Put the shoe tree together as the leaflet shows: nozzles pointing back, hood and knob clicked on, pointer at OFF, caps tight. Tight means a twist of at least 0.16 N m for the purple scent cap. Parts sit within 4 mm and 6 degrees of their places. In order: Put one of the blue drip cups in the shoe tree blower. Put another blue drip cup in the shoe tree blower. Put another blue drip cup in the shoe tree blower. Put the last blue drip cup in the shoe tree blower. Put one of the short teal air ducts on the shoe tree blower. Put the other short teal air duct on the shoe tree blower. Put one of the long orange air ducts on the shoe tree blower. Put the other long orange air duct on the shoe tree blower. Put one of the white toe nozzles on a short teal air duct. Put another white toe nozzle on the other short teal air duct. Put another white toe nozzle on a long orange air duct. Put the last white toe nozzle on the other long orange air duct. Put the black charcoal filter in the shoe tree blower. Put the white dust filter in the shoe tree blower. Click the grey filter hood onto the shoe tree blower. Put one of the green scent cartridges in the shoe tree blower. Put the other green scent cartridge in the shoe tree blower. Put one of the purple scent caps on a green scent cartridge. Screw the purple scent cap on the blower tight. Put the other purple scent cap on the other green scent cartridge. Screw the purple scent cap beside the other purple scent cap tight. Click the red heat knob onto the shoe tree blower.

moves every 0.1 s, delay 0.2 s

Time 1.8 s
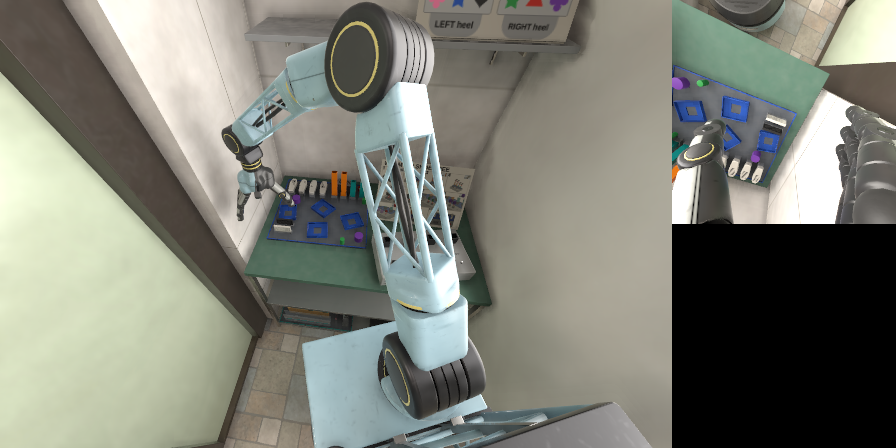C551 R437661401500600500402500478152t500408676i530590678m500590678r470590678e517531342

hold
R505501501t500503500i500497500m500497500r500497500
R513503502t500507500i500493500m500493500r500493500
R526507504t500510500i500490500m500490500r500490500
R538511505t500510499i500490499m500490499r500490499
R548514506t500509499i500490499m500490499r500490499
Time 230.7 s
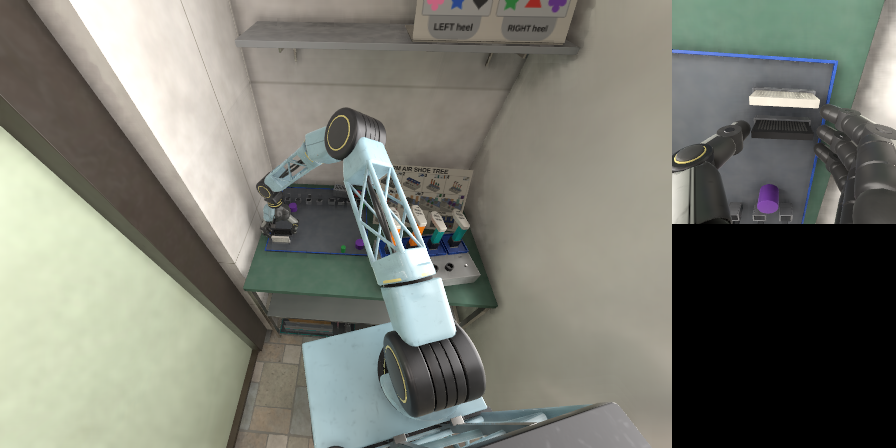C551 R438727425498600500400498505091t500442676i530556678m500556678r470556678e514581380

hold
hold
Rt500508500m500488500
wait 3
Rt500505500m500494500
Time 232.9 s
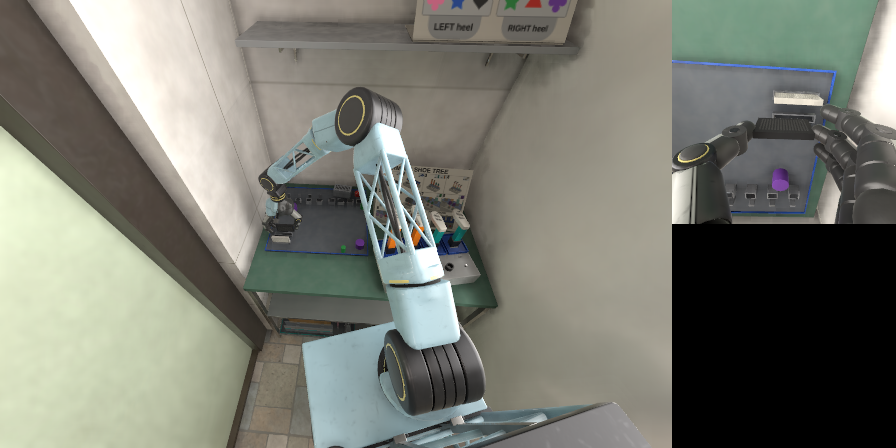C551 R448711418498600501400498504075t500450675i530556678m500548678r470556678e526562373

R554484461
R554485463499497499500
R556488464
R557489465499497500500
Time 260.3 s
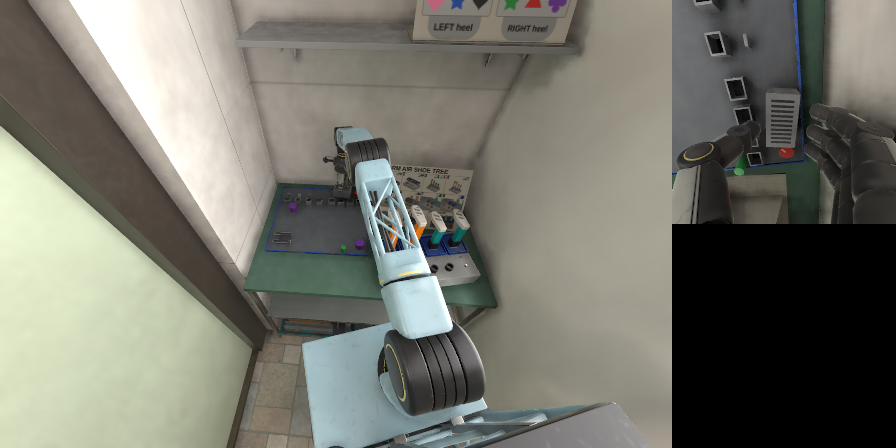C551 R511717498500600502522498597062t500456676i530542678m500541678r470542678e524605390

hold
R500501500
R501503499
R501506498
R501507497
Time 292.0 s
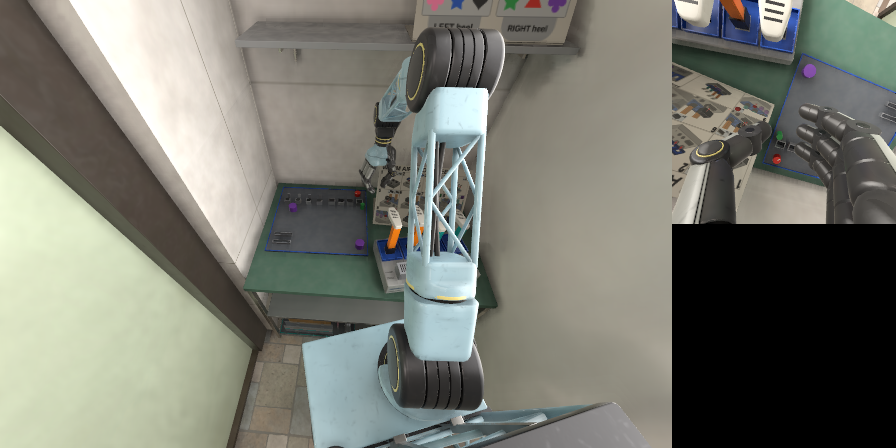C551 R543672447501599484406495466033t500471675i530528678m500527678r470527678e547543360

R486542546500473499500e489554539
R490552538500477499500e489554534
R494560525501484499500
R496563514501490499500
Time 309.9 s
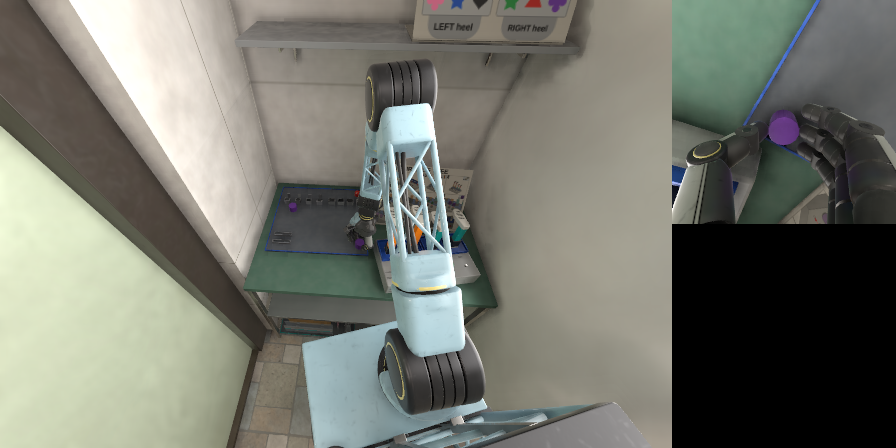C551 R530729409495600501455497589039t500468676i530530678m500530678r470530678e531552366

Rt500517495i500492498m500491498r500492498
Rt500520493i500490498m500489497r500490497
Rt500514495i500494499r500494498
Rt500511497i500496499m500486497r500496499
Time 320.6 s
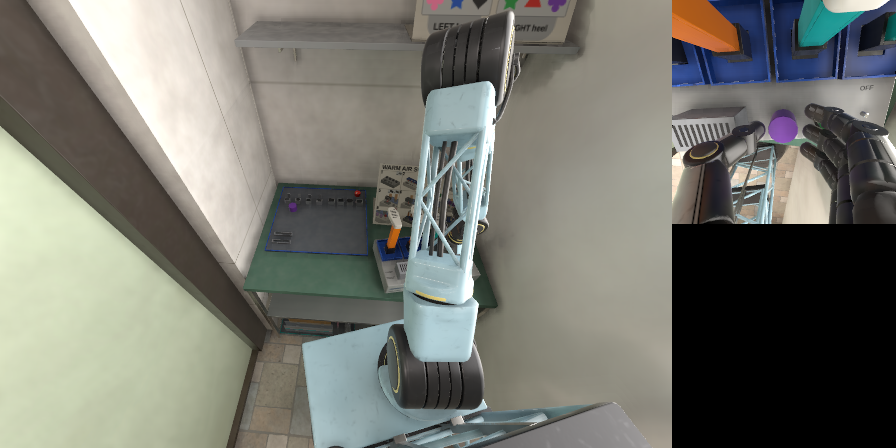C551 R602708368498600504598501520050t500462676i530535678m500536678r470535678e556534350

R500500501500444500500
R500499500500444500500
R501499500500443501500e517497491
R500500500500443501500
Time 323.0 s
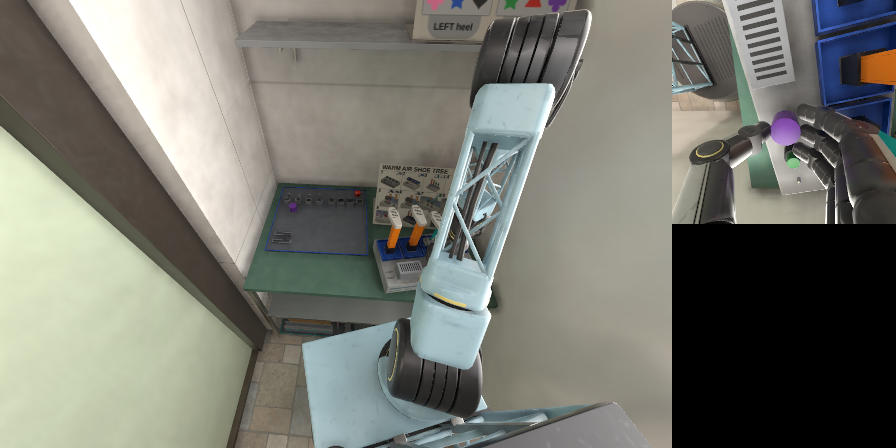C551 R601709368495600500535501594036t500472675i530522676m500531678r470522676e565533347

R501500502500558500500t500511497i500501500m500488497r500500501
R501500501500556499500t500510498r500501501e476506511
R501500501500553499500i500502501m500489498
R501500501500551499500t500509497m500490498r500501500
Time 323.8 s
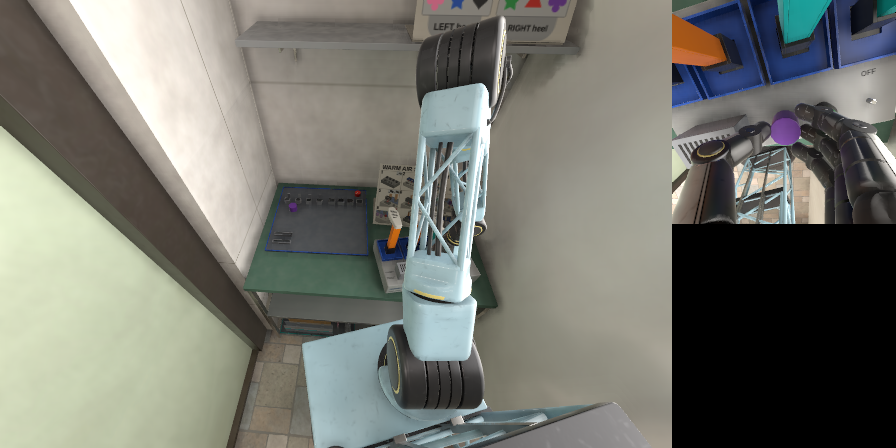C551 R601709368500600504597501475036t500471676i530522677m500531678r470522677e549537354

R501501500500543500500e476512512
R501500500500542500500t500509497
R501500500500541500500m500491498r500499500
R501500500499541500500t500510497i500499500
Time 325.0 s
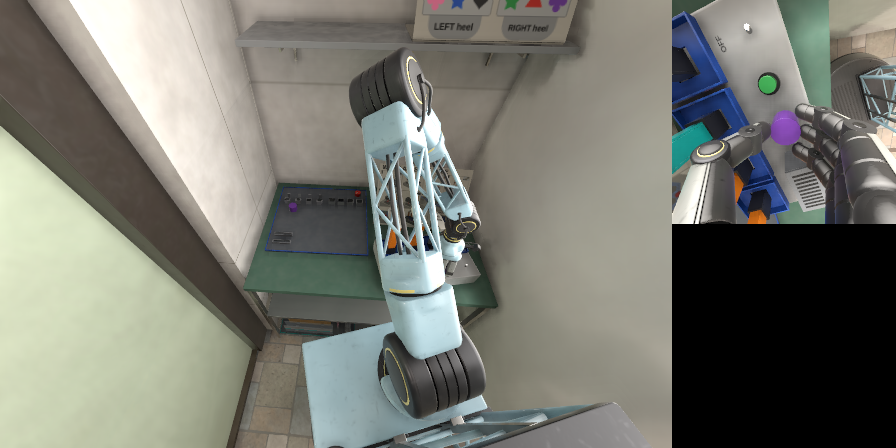C551 R601709369505600500470502404036t500471676i530522677m500531679r470523677e526550364

Rt500505499m500495499
Rt500501500i500499500m500499500
R500499498t500499500i500499500m500501500r500501500
R500498498i500501500
R500497499499493500500m500501500r500502500
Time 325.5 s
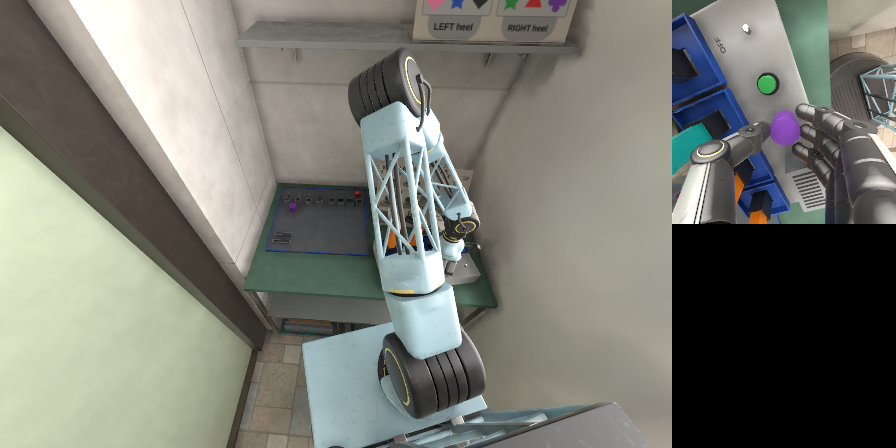C551 R602709368505600500470502404037t500470676i530523677m500531679r470523677e526550364

R500497499499478500500t500500499i500502500m500502500r500502500e506493495
R500498500500465500500t500497499i500505500m500505500r500505500
R500498500500459500500t500493500i500510501m500506500r500509501
R500498500500458500500t500493500i500510501m500503500r500508501e521485490
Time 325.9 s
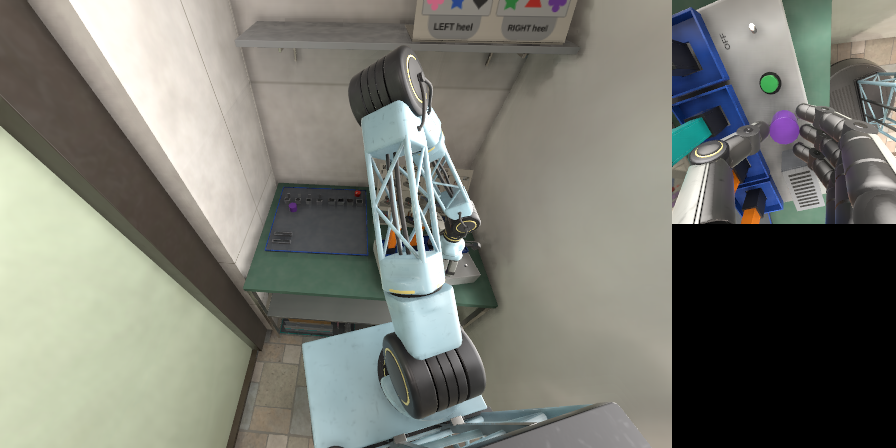C551 R602708368505600500489501401042t500468676i530524677m500533679r470525677e529547362

R500498500500457500500t500496500m500500499r500506501
R500499499500457501500t500499500
R501499499500457501500e524488489
R501500499500456500500i500501500r500501500
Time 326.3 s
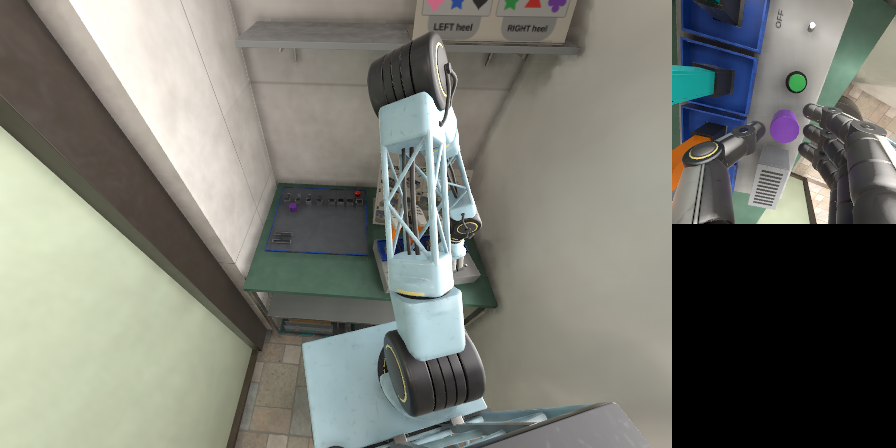C551 R602708368504600503547501412051t500462676i530534678m500536678r470534678e538541358

R500500500500455500500
R500500500500455500500
R501500500500453500500e523492491
R501500500500452501500
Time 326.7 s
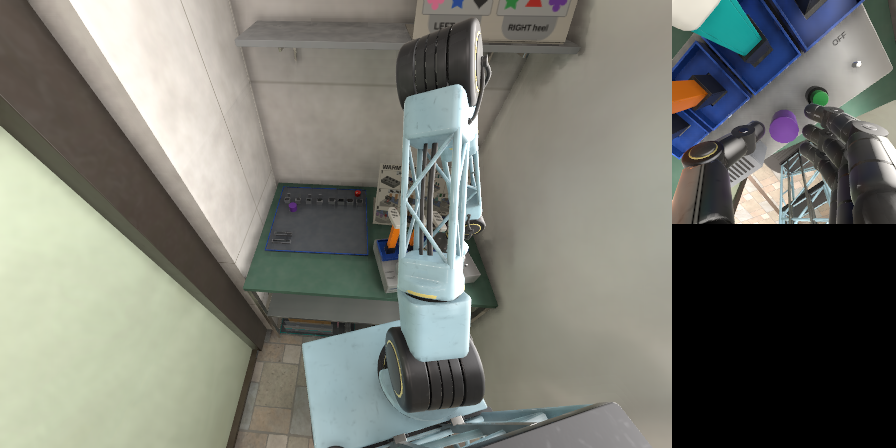C551 R602708368502600504586500449050t500462676i530535678m500536678r470535678e545538355

R500500500500450501500
R501500500500448500500
R500499500500446500500
R500499500500444500500e520495491
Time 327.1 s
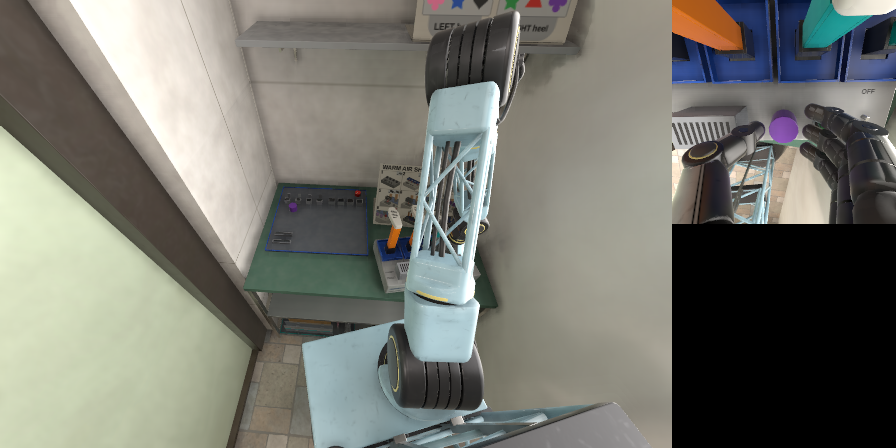C551 R602708368498600504597501523050t500462676i530535678m500536678r470535678e557534349

R500499500500444501500
R500500500500443501500
R499501500500443500500
R499501501500443500500
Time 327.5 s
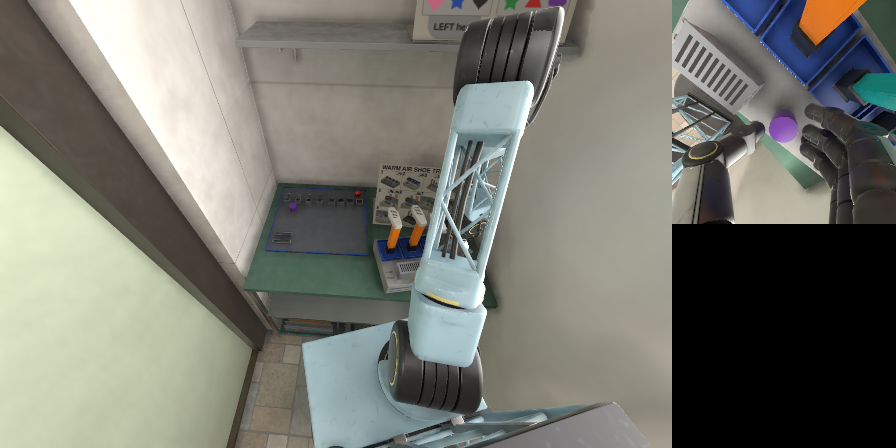C551 R602708368496600502553501585050t500462676i530535678m500536678r470535678e565532346

R499502501500444500500
R500503500500444500500e513501496
R500503500500454500500
R499501500500474500500
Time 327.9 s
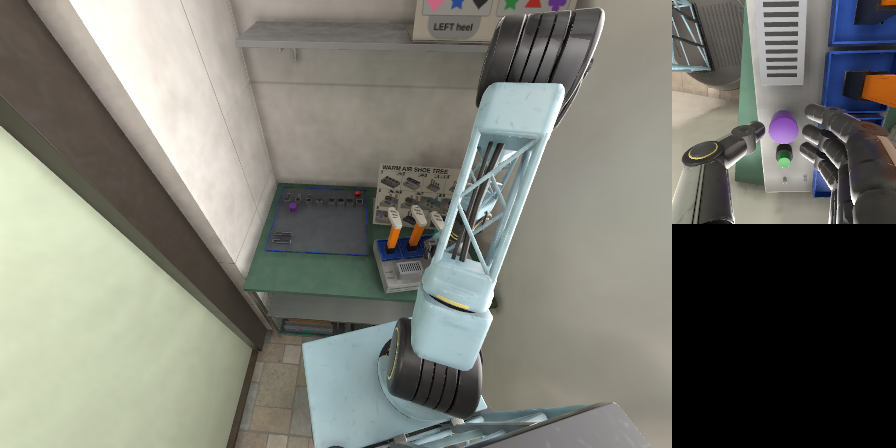C551 R601709368496600498475501597050t500462676i530535678m500536678r470535678e572532343

R500500500
hold
hold
R500501500t500501500i500499500m500499500r500499500
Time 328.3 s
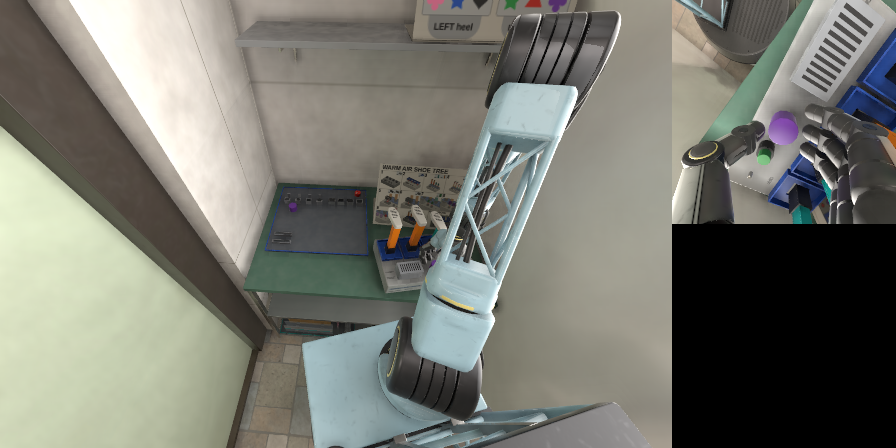C551 R602709368497600497445501583050t500462676i530535678m500536678r470535678e573532343

Rt500505500i500496500m500496500r500496500
R501501501t500508500i500492500m500492500
R501501501t500505500i500496500m500495500r500496500
R501501500500504500500t500505500i500496500m500496500r500496500
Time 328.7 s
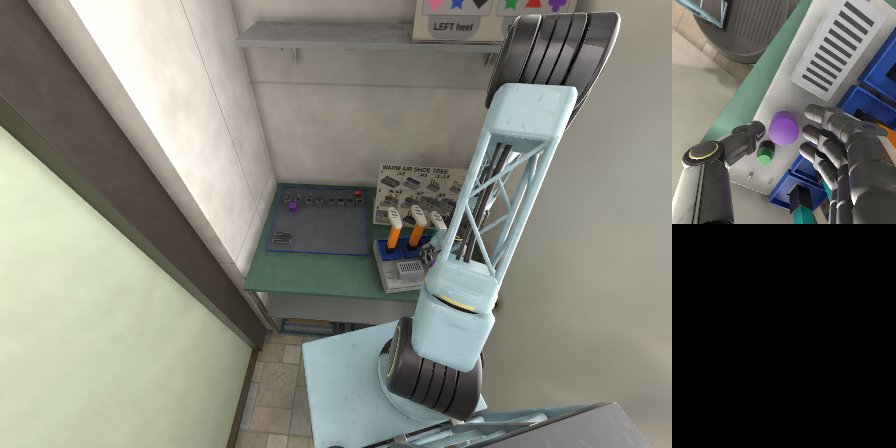C551 R602709368497600497445501584046t500464676i530533678m500533678r470533678e573532343

R500500499500511500500t500499500i500496500m500501500r500496500
R500500499500530500500r500496500
R499500499500549500500t500505499i500499500m500498500r500499500
R499500499500560500500t500514496i500496498m500492498r500496498
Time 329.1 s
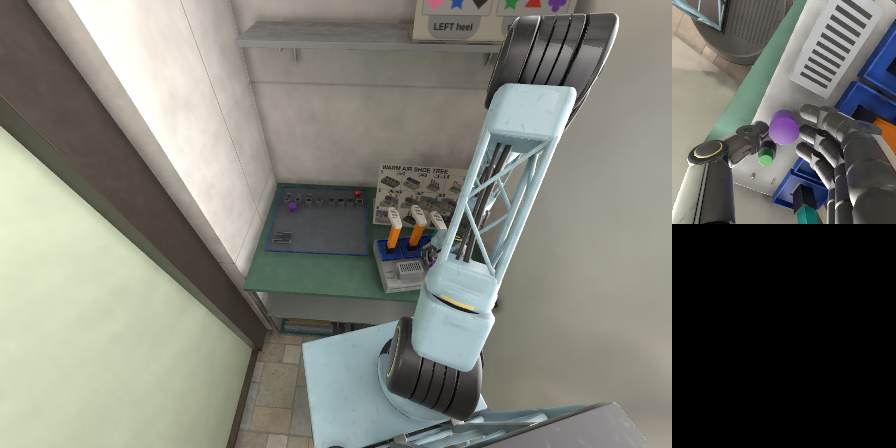C551 R602710368497600497451501587039t500468676i530528678m500530678r470529678e573532343

R499500499500562500500t500522493i500492497m500488497r500492497
R499500500500563500500t500522493i500492498m500487497r500492498e481504510
R500500501500562500500t500519494i500494499m500486497r500494499
R500500502500560500500t500517495i500498500
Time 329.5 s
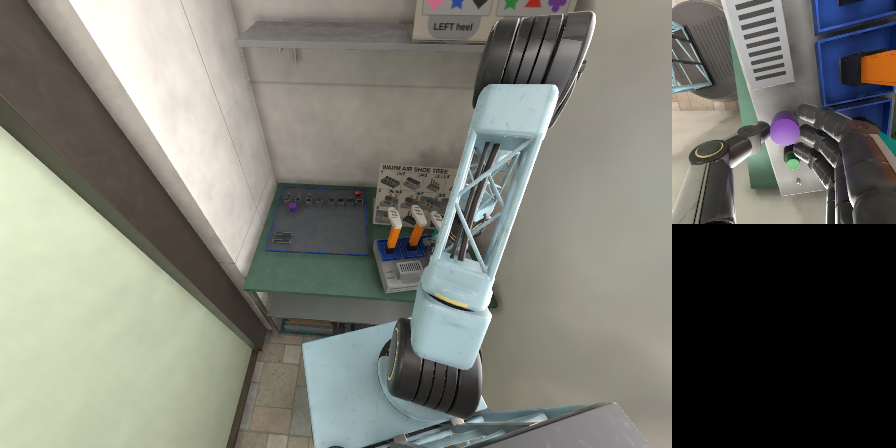C551 R602710368496600501535501594036t500472675i530521676m500531678r470522676e567533347

R501500502500558500500t500513497i500501501m500488498r500501501e476506511
R501500501500555500500t500510497i500503501m500490498r500503501
R501500501500553500500t500508497i500504501m500491498r500504501
R501500501500551500500t500507498i500504501m500492498r500504501
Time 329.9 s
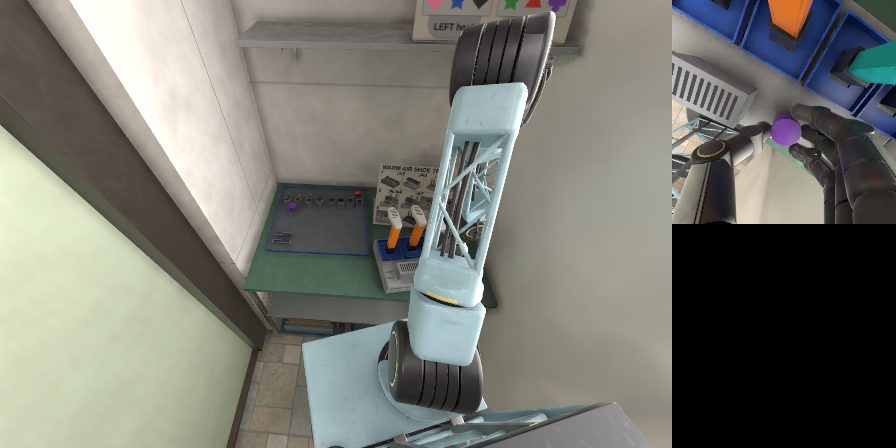C551 R601710368497600504593501537036t500472676i530518676m500531678r470519676e558535351

R501501501500549500500t500506498e474509512
R501501501500547499500t500507498m500491498
R501501500500545499500t500508498
R501501500500543500500t500509497m500491498
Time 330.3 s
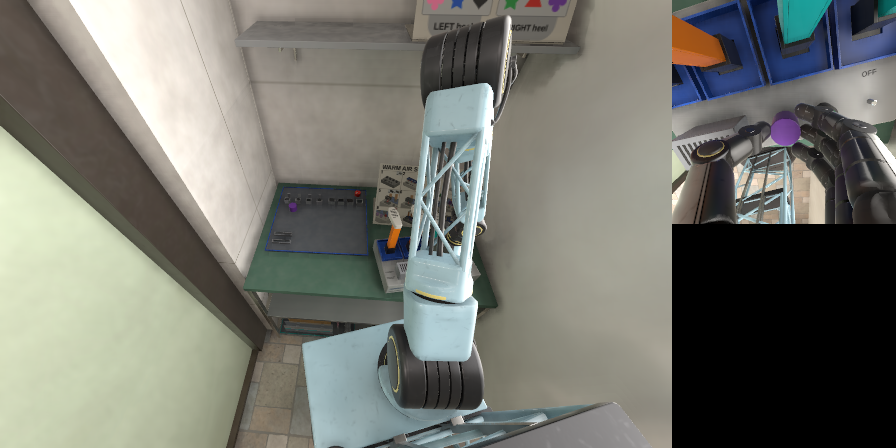C551 R601710368500600505594502467037t500471676i530522677m500531678r470523677e548538355

R501501500500543500500i500499500
R501501500499542500500
R501501500499542500500t500510497r500499500e475514512
R501501500500541500500m500490498
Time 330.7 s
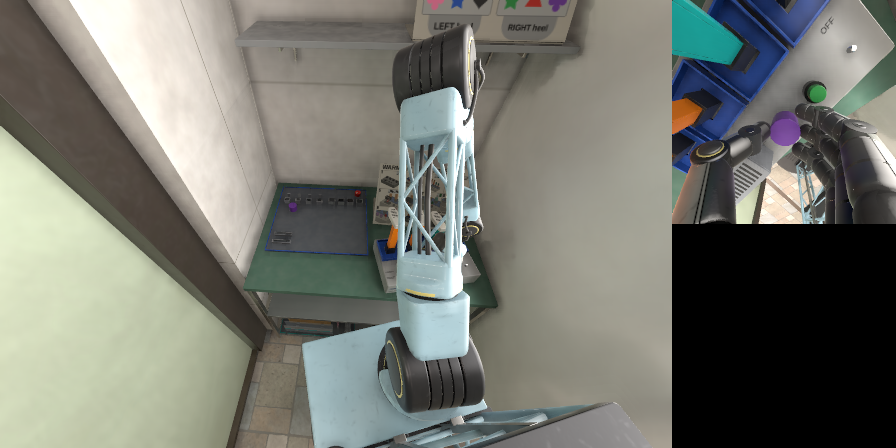C551 R601710368503600504558501418037t500471676i530522677m500531678r470523677e539542359

R501500500500541499500
R501500500500541500500e477515511
R501501500500540500500
R501501500500528500500
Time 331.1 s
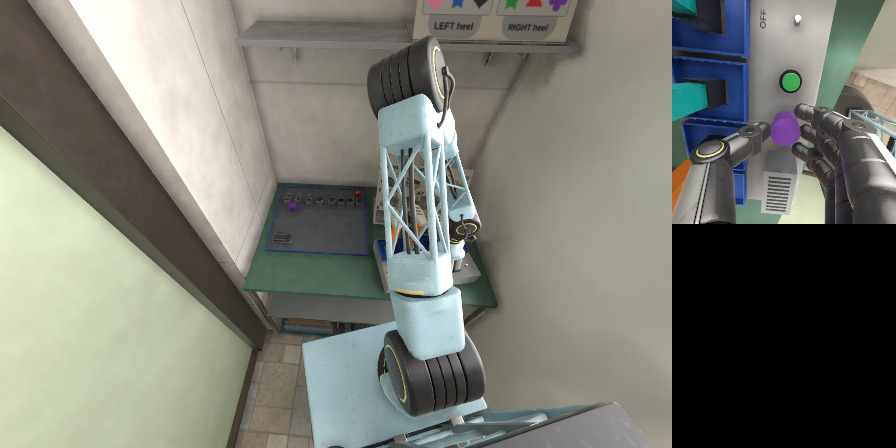C551 R602710369505600501504501400037t500471675i530522677m500531678r470523677e530547363

R500500500500513500500
Rt500508498r500501500
Rt500505499i500502500m500491498r500502500
Rt500502500i500504501m500493499r500504501
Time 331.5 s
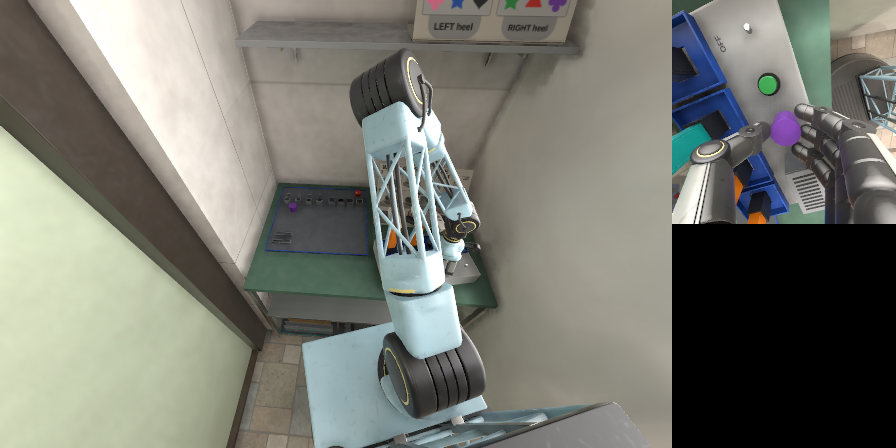C551 R602710369504600500471501404037t500471675i530522677m500531678r470522677e527550365

Rt500501499i500502500m500496499r500502500
R500500499t500501500i500499500m500499500r500499500
R500499499t500501500m500501500
R500498499t500500499i500499500r500499500
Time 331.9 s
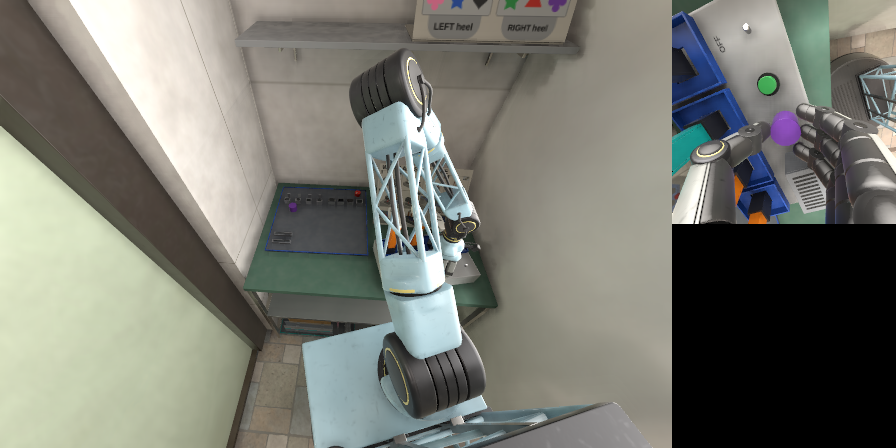C551 R602710369504600500471501404038t500470676i530524677m500532679r470525677e527550365

R500498499500494500500i500501500m500501500r500501500
R500498499500479500500t500499500m500501500
R500498499500465500500t500497500i500504500m500504500r500504500
R500497499500458500500t500493500i500510500m500506499r500509500
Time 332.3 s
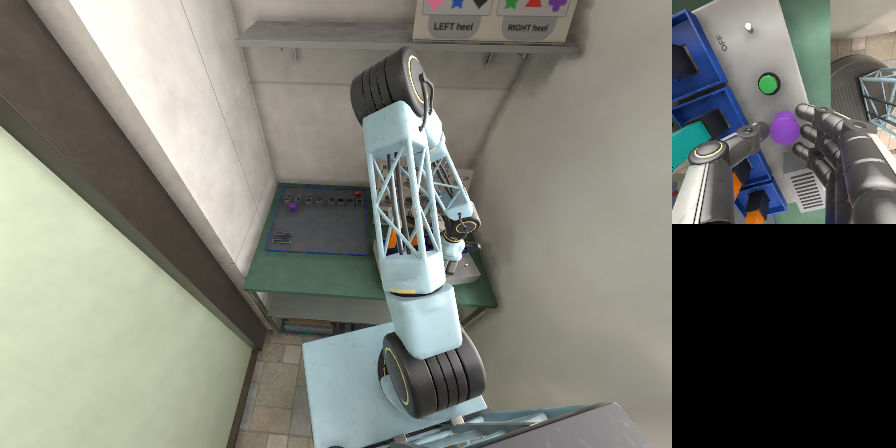C551 R602709368505600500483501402041t500469675i530523677m500533679r470525677e528548363

R500497500500456500500t500492500i500510501m500504500r500509501e519485489
R500498501500456500500t500495500i500508501m500501500r500507501
R500499500500456500500t500499500m500498500
R500499499500457500500
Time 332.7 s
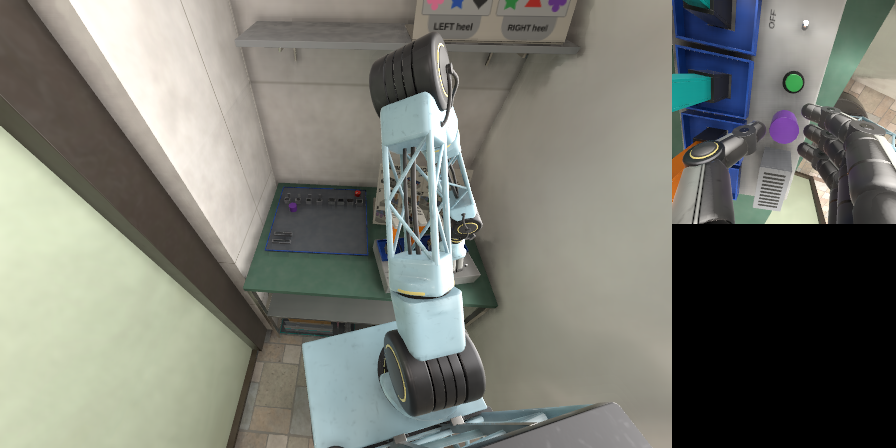C551 R602708368504600503542501409053t500462676i530533678m500538678r470533678e536542359

R500499499500456500500r500501500
R500499500500455500500i500501500e524490490
R501499499500455500500
R501500499500453501500
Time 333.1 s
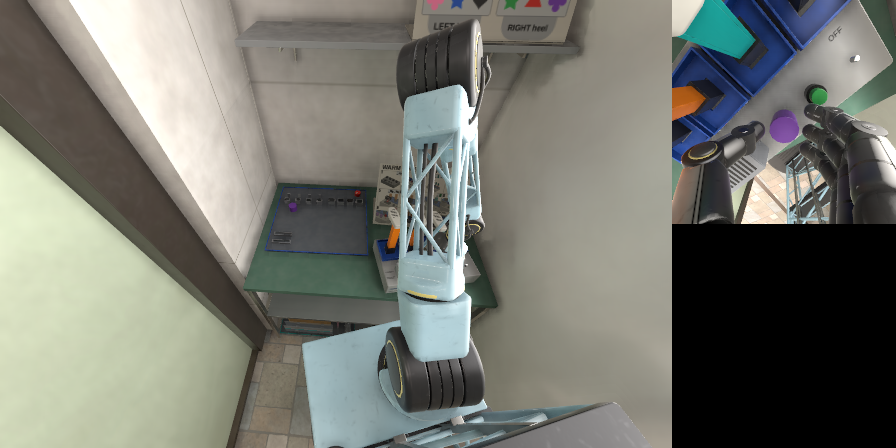C551 R602708368502600504587500450050t500462676i530535678m500536678r470535678e546537354

R501500500500452501500
R501500501500450500500e523494490
R500500501500448500500
R500500500500446500500
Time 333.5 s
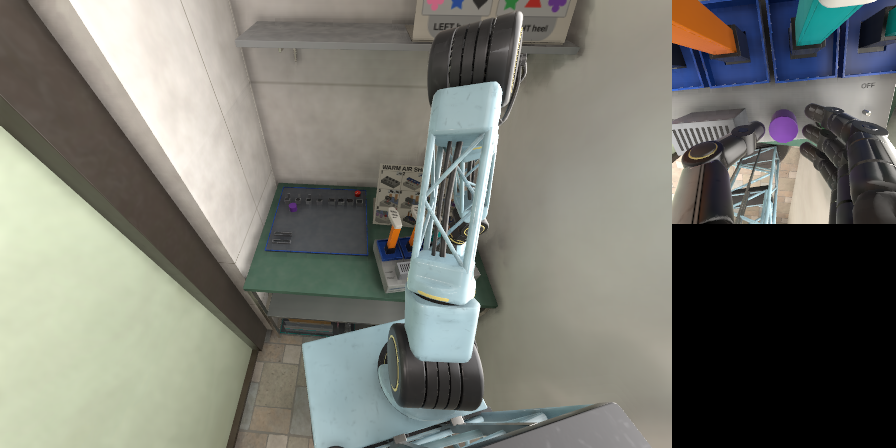C551 R602708368499600504599501516050t500462676i530535678m500536678r470535678e556534350

R501500500500444501500
R501500500500443501500e519497492
R500499500500443500500
R499499501500444500500
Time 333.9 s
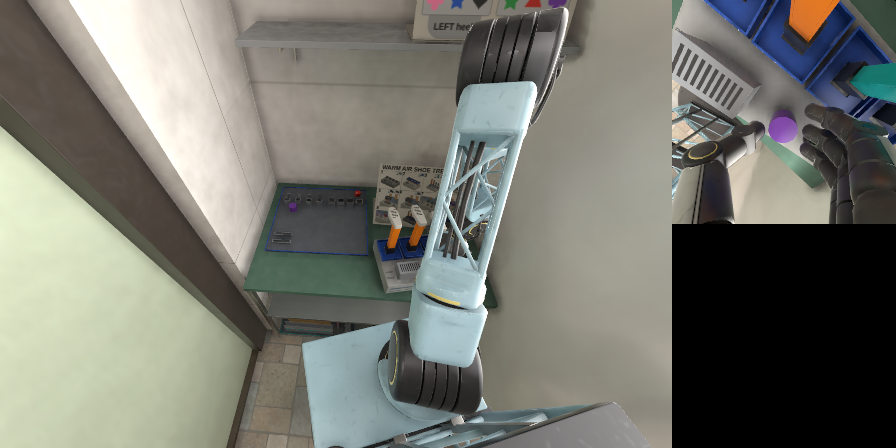C551 R602708368496600502559501581050t500462676i530535678m500536678r470535678e565532346

R500500501500444500500
R501502500500443500500
R500503500500443500500
R500503500500456500500
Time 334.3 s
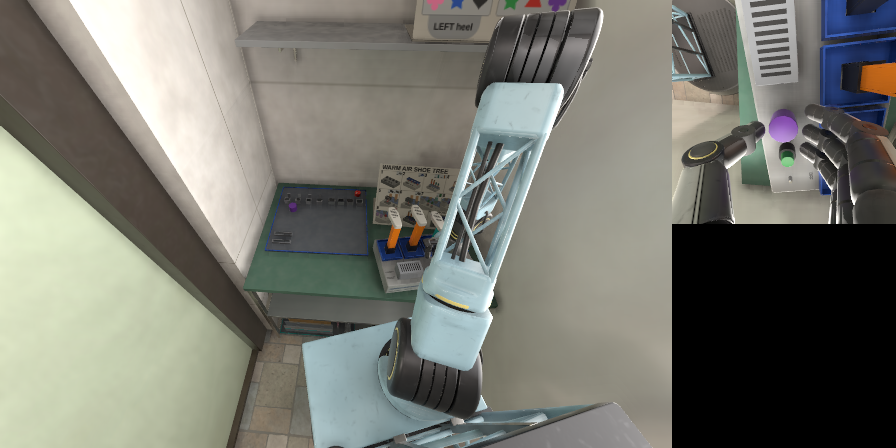C551 R602708368496600498483501598050t500462676i530535678m500536678r470535678e571532343

R500502500500477500500
hold
hold
hold
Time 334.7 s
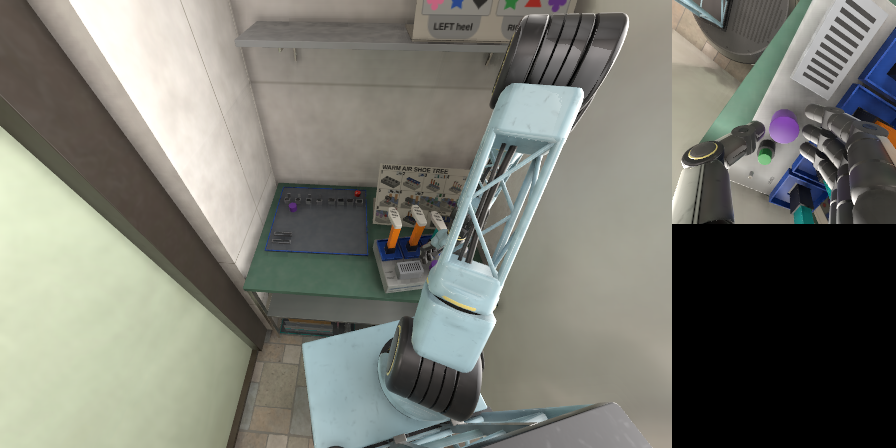C551 R602709368497600497445501583050t500462676i530535678m500536678r470535678e575532342

Rt500503500i500497500m500496500r500497500
Rt500507500i500495500m500495500r500494500
R499501500t500510500m500495500r500496500
Rt500504500i500495500m500495500r500496500
R499501499500504500500t500499500i500495500m500495500r500496500
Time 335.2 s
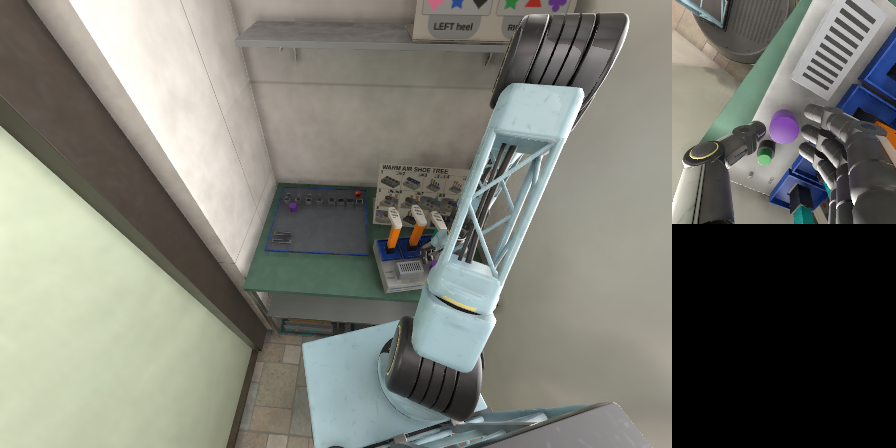C551 R602709368497600497445501584043t500466676i530532678m500532678r470531678e575532342

R499501499500511500500t500499500i500495500m500499500r500496500
R500501499500530500500t500505499i500499500m500498499r500499500e491502506
R500501500500549500500t500515496i500496499m500494498r500496499
R500500500500560500500t500522493i500493498m500488497r500493498
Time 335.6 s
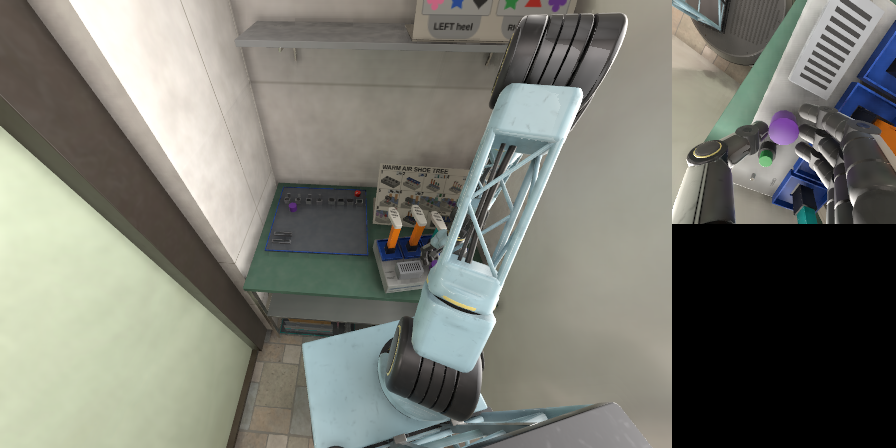C551 R602710368497600497451501587039t500467676i530527678m500530679r470527678e575532342

R500500500500563500500t500521493i500492498r500492498
R500500501500563500500i500494498m500486496
R500500502500562500500t500516495i500498499m500485496e479504511
R500500502500560500500t500513496i500501500m500488497r500501500
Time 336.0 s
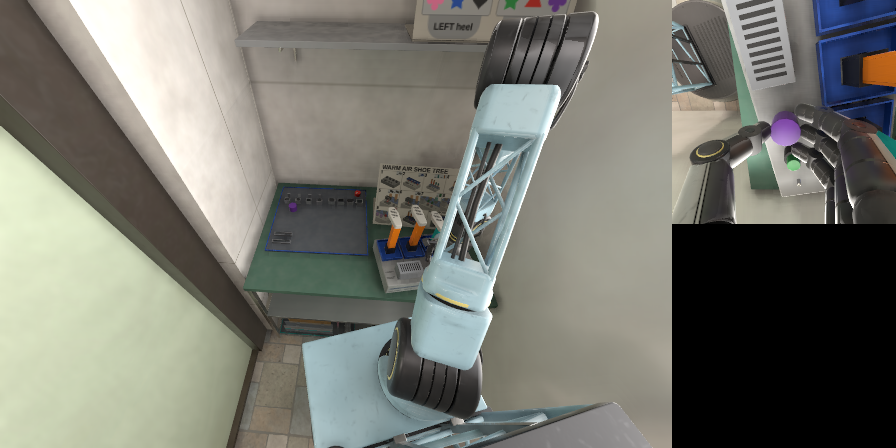C551 R601710368495600501535501594036t500472675i530520676m500531678r470520676e568533346

R501500502500558500500t500510497i500503501m500489498r500503501
R501501501500555500500t500509498i500503501m500490498
R501501501500553500500t500509498i500503501m500489498r500503501
R501500501500551499500t500509498e473508512
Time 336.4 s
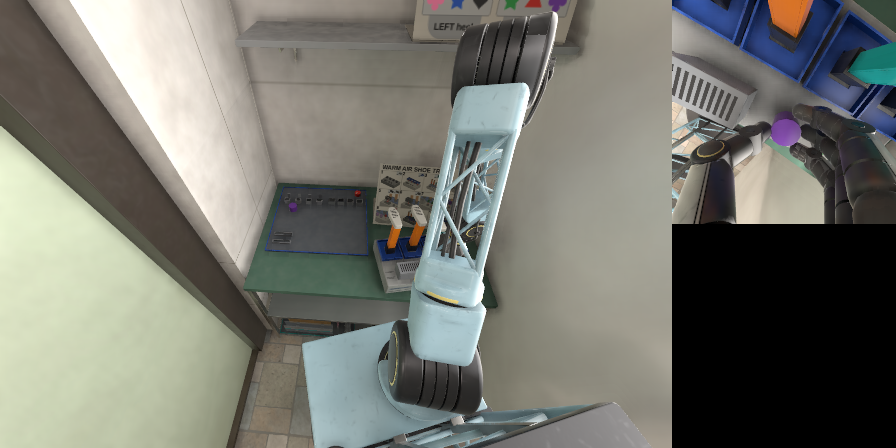C551 R601710368497600504593501537037t500471675i530520676m500531678r470521676e559535350

R501500501500549499500t500509498
R501501501500547500500t500508498m500490498
R501501500500545500500r500501500
R501500500500544500500i500501500
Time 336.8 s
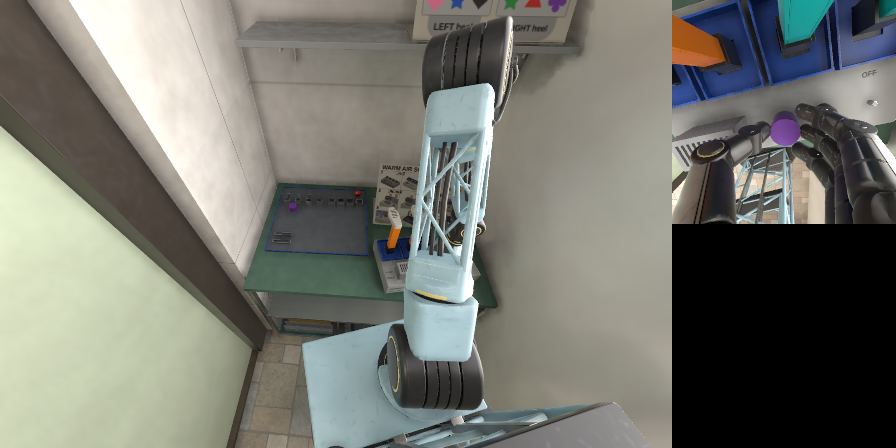C551 R602710368501600505595501467037t500471676i530522677m500531679r470523677e550538355

R500500500499543500500m500491498e473512512
R500501500500543500500
R500501500500543499500
R500501499500543499500
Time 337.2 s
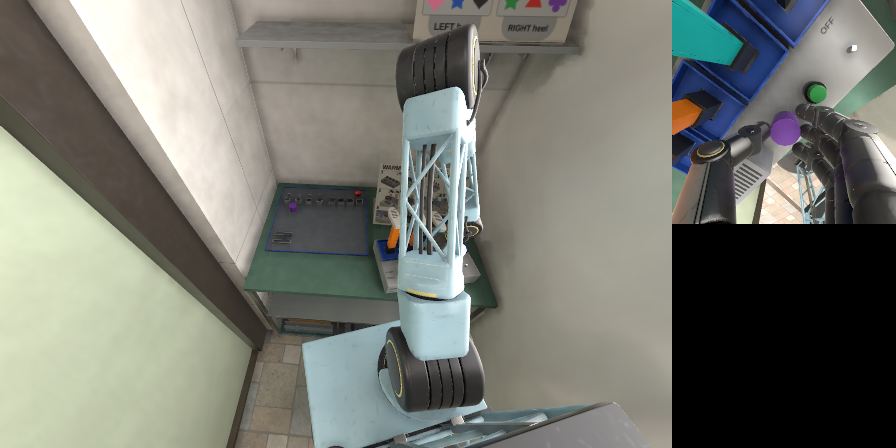C551 R601710368503600503558501419037t500470676i530523677m500531679r470524677e540542359

R500501500499542500500e475516511
R500501500500541500500
R500501499500539500500
R500501499500527500500
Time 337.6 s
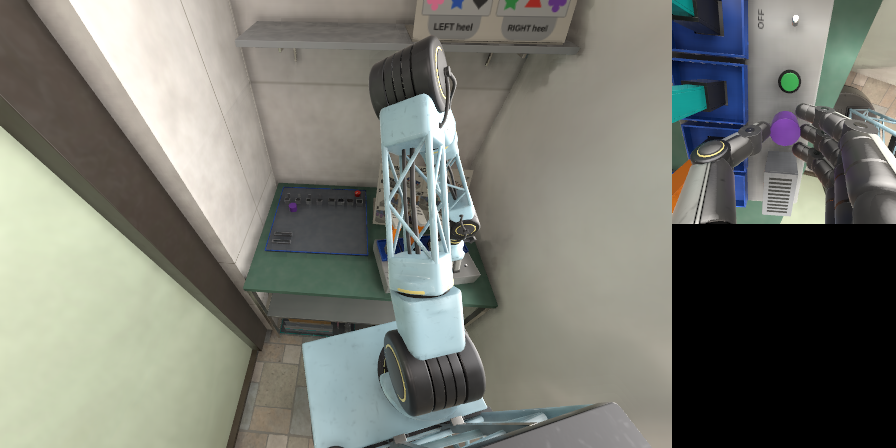C551 R602710368505600501509501400037t500471676i530523677m500531679r470524677e533546362

hold
hold
hold
R499500499500500500500t500505499m500494499
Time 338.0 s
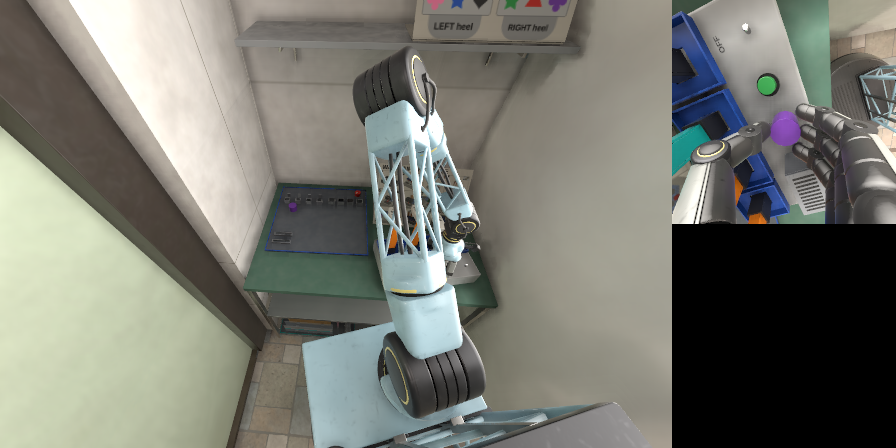C551 R602710368505600500471501404037t500471676i530523677m500531679r470524677e528549364

Rt500501500m500499500
R499499499t500499500i500501500m500501500
R499498499500497500500r500501500
R499497499500483500500t500499500i500502500m500501500r500502500e504495497
R500497499500468500500i500502500m500502500r500503500
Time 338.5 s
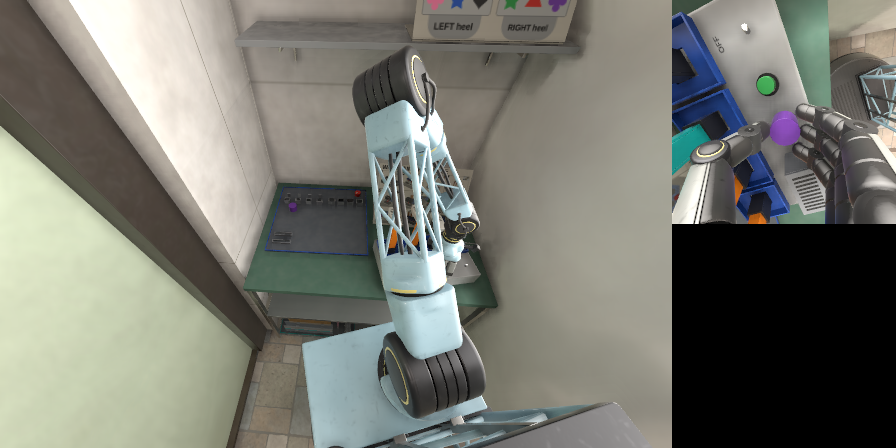C551 R602710368505600500471501404040t500469676i530524677m500532679r470524677e528549364

R500498500500459500500t500496499i500505500m500505500r500505500
R500498500500457500500t500493500i500509501m500506500r500509501
R500498500500456500500t500494499m500503499
R500498500500456500500t500497500i500506501m500500499r500506501
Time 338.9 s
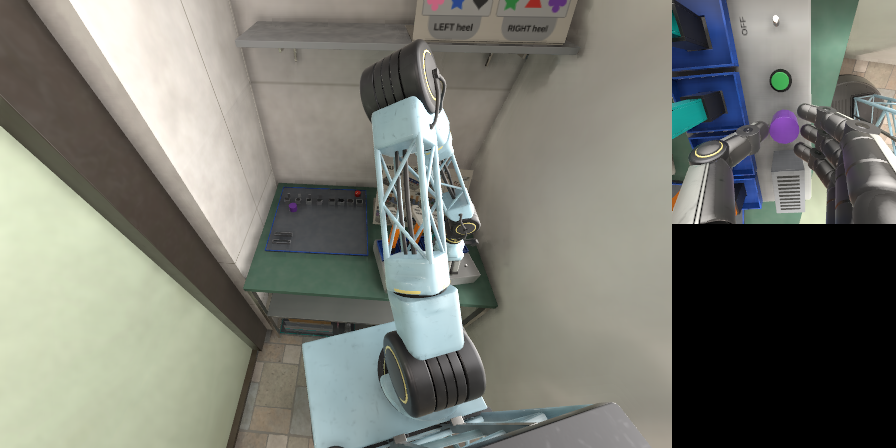C551 R601710368505600502515501401046t500466676i530527677m500535679r470528677e534544361

R500499500500456500500
R501499500500456500500m500499500
R500499500500456500500i500501500e522491490
R500500500500455501500
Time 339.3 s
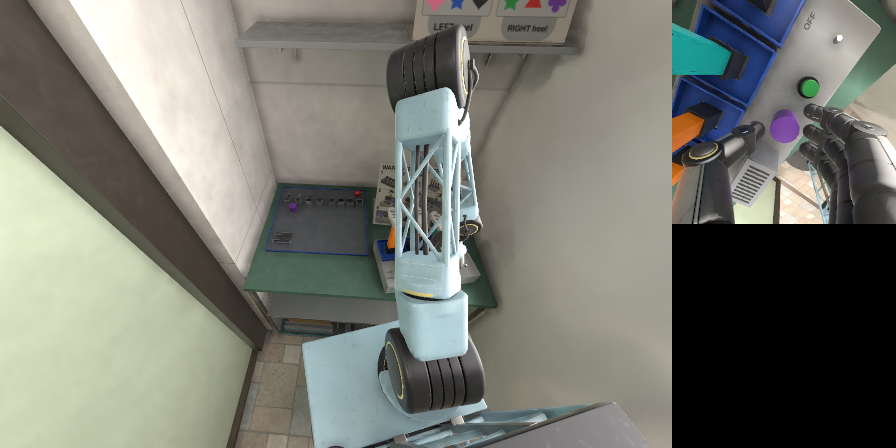C551 R601709368503600504570501428051t500462676i530534678m500536678r470535678e544538356

R499500500500454501500
R501500500500452500500
R500500499500450500500
R500500500500448500500
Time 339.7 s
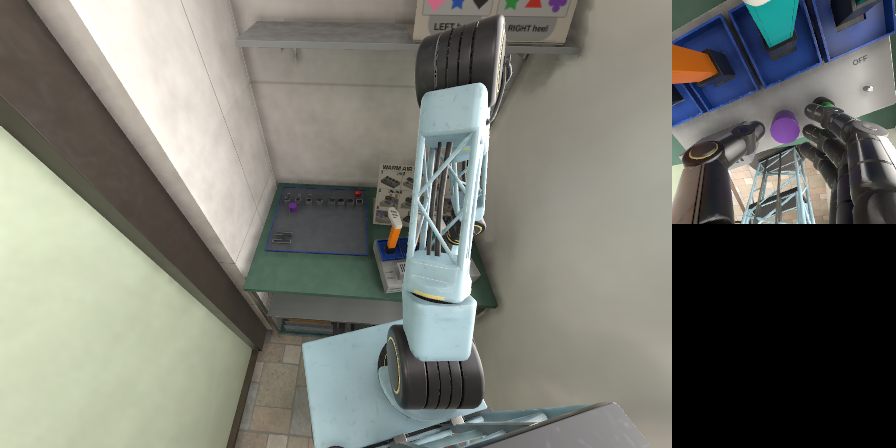C551 R601709368500600505599501484051t500462676i530535678m500536678r470535678e554535351

R501500499500447501500
R501500499500445500500e520497491
R501499500500444500500
R500499501500443500500
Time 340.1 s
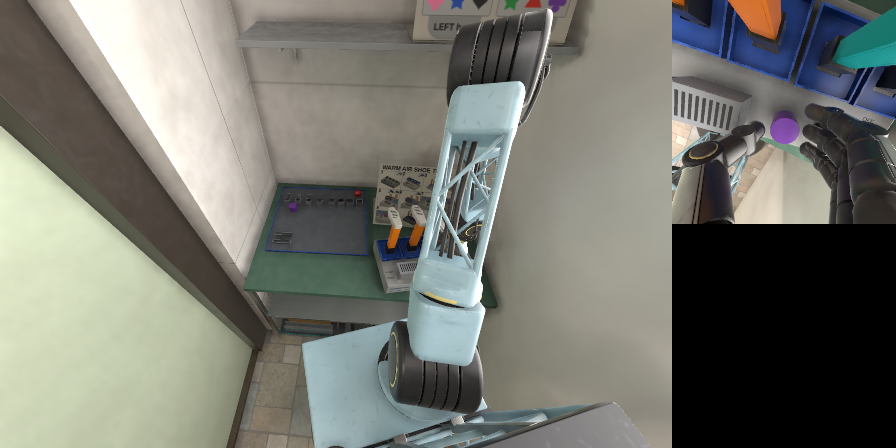C551 R601709368497600504589501546051t500462676i530535678m500536678r470535678e562533348

R501500501500443501500
R501501500500443500500
R500502500500444500500
R499502500500444500500
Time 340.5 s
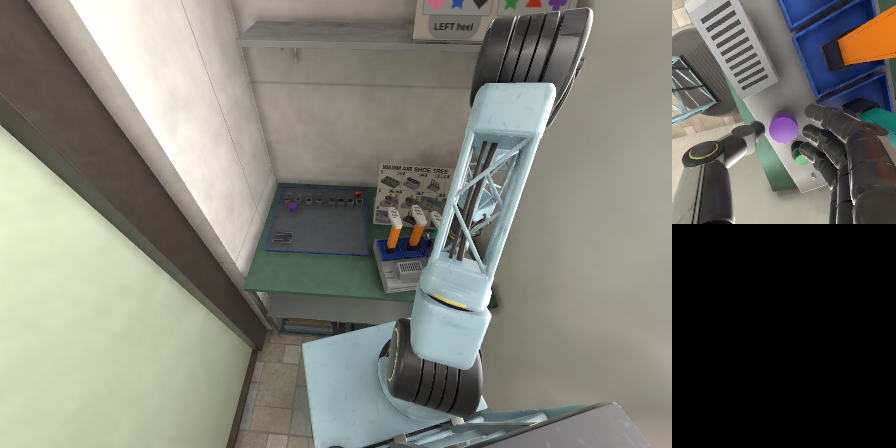C551 R602709368495600500519501598051t500462676i530535678m500536678r470535678e571532344

R500503500499450500500
R500502500500470500500
R499501500500489500500
hold
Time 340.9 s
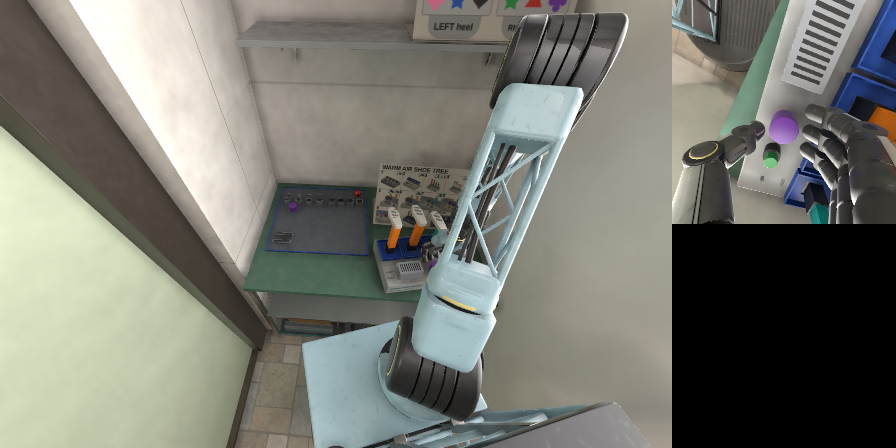C551 R602710368497600497448501585051t500462676i530535678m500536678r470535678e576532342

hold
R500500499t500501500m500499500r500499500
R500501498t500504500i500496500m500496500r500496500
R501501498t500508500i500493500m500492500r500492500
